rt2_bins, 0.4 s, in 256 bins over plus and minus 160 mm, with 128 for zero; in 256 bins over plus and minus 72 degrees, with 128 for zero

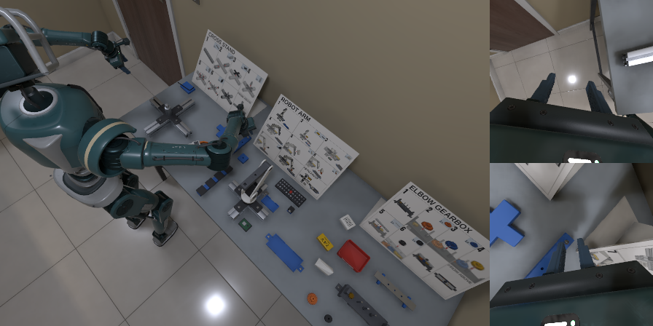R 560 -415 57, 36 -12 -92, 66 -67 35, 24. L 494 276 169, 34 4 -94, -62 -74 -26, 60. Base. Camera -97 -740 1158, 41 20 -89, 53 -85 5

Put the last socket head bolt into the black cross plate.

0 129 127 120 135 146 128 200 128 128 128 128 128 128 116 128 128 128
